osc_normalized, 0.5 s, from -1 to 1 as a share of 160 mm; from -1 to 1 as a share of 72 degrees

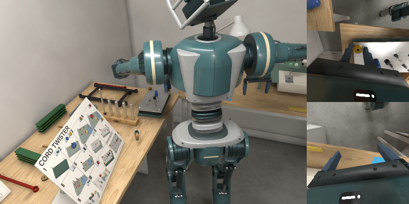R 273 -332 111, 0 0 -100, 0 100 0, 110. L 456 139 67, 0 0 -100, -85 53 0, 33. Base. Camera -903 210 869, 84 2 -55, -3 -100 -7

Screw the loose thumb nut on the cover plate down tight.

[0.000, 0.000, 0.000, 0.000, 0.000, 0.000, -1.00, 0.000, 0.001, 0.002, -0.001, 0.000, 0.178, 0.40, 0.000, 0.000, 0.000]
